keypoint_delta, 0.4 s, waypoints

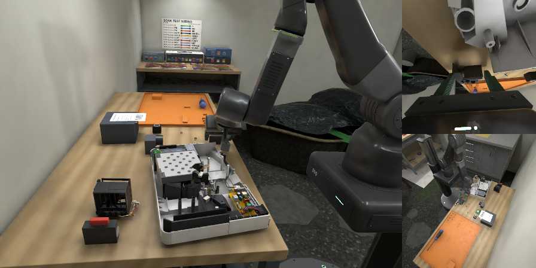R 77 350 760, -5 73 68, -100 0 -7, 71. Camera 379, 2 41 91, 100 -5 0

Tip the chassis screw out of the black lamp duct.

R501503499
